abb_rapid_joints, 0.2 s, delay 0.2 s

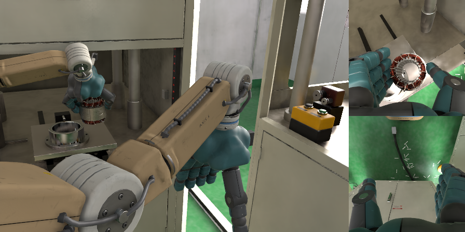R joints 65 -11 54 4 -112 -63, 627 36 211, 0 0 -100, 0 100 0, 156, tips 0 -96 181, 43 93 184, 14 93 184, -14 93 184, -43 93 184. L joints 11 64 94 -155 89 -29, 499 718 227, 24 62 -75, 86 -49 -13, 85, tips 0 61 180, 43 -50 184, 14 -50 184, -14 -50 184, -43 -50 184. Torso joints 485. Camera 289 -452 636, 40 84 -37, 91 -42 4
T_ROB_R: MoveAbsJ [65.0,-10.8,53.6,3.9,-112.1,-63.0], vmax, fine, tool0;
T_ROB_R: g_MoveTo 156.4;
T_ROB_R: Set_thumb [0.0,-95.8,180.6];
T_ROB_R: Set_index [42.7,92.9,183.7];
T_ROB_R: Set_middle [14.2,92.9,183.7];
T_ROB_R: Set_ring [-14.2,92.9,183.7];
T_ROB_R: Set_little [-42.7,92.9,183.7];
T_ROB_L: MoveAbsJ [11.1,64.1,93.9,-155.4,88.6,-29.2], vmax, fine, tool0;
T_ROB_L: g_MoveTo 84.9;
T_ROB_L: Set_thumb [0.0,60.5,180.0];
T_ROB_L: Set_index [42.7,-50.2,183.7];
T_ROB_L: Set_middle [14.2,-50.1,183.7];
T_ROB_L: Set_ring [-14.2,-50.3,183.7];
T_ROB_L: Set_little [-42.7,-50.1,183.7];
Set_torso [485.2];

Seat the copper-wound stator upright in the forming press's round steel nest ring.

T_ROB_R: MoveAbsJ [64.8,-10.8,53.7,3.8,-112.1,-63.1], vmax, fine, tool0;
T_ROB_L: MoveAbsJ [11.6,64.5,94.4,-156.8,97.4,-20.3], vmax, fine, tool0;
T_ROB_L: g_MoveTo 70.5;
T_ROB_L: Set_thumb [0.0,36.6,178.0];
T_ROB_L: Set_index [42.7,-40.3,182.7];
T_ROB_L: Set_middle [14.2,-40.1,182.7];
T_ROB_L: Set_ring [-14.2,-40.2,182.8];
T_ROB_L: Set_little [-42.7,-40.3,182.7];
